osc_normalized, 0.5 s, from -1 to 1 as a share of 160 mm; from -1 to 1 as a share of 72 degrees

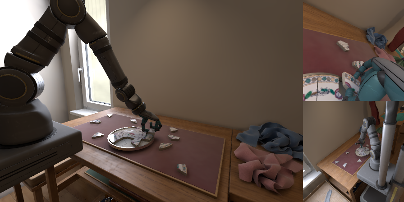R 412 -242 820, 5 2 -100, 53 -85 1, 14, tips 14 21 91, 14 58 91, 5 38 53. Base. Camera -101 -534 1096, 85 49 -22, 50 -87 1

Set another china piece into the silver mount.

[-0.033, 0.050, -0.033, 0.005, 0.001, 0.002, 1.00, 0.000, 0.000, 0.000, 0.000, 0.000, 0.000, 0.000, 0.000, 0.000, 0.000, 0.000, 0.000]
